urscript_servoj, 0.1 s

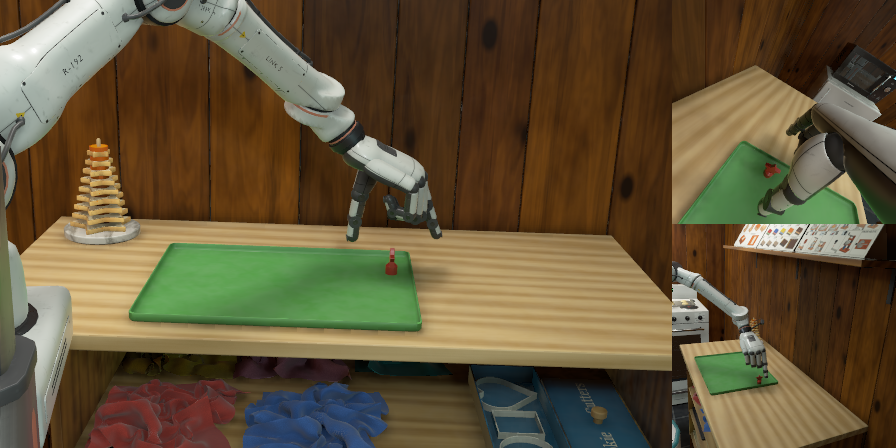R joints 45 51 72 -62 42 82, 561 -628 86, 13 -8 -99, -16 -98 6, 89, tips 21 -8 177, 21 144 178, 9 62 105, -14 57 93, -30 55 85. Torso joints 538. Base. Camera -947 -254 573, 94 -17 -29, -17 -99 3
servoj([0.7900, 0.8814, 1.2609, -1.0735, 0.7398, 1.4313])
rq_move(88)
set_thumb([0.021, -0.008, 0.177])
set_index([0.021, 0.144, 0.178])
set_middle([0.009, 0.062, 0.105])
set_ring([-0.014, 0.057, 0.093])
set_little([-0.030, 0.055, 0.085])
set_torso([0.538])
set_base([0.000, 0.000, 0.0000])

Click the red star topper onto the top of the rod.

servoj([0.7885, 0.9009, 1.2629, -1.0975, 0.7303, 1.4737])
rq_move(115)
set_thumb([0.021, 0.002, 0.176])
set_index([0.021, 0.133, 0.178])
